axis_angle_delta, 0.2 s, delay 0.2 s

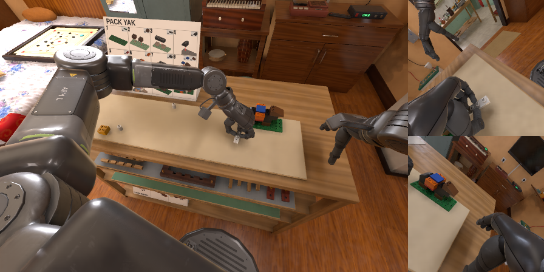R 501 -138 111, 0 0 -100, 97 24 0, 96, tips 15 -12 123, 21 106 124, 4 106 125, -13 107 122, -28 104 102. L 459 111 43, 1 0 -100, -9 100 0, 3, tips 18 -33 106, 18 -59 108, 7 -43 65, -10 -41 57, -21 -39 53. Base. Head 28 50. Camera 97 36 533, 51 30 -81, 47 -88 -4

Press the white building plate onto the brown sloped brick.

right position: 0.0 0.0 0.0; thumb: 0.0 0.0 0.0
left position: -0.1 0.1 0.3; rotation: 0.23 0.97 -0.05 0.2; gripper: 0.0; thumb: 0.0 -0.7 -0.4; index: 0.1 0.8 -0.4; middle: 0.0 -0.1 -0.2; ring: -0.1 -0.2 -0.1; little: 0.0 -0.1 -0.1
base: 0.0 0.0 0.0
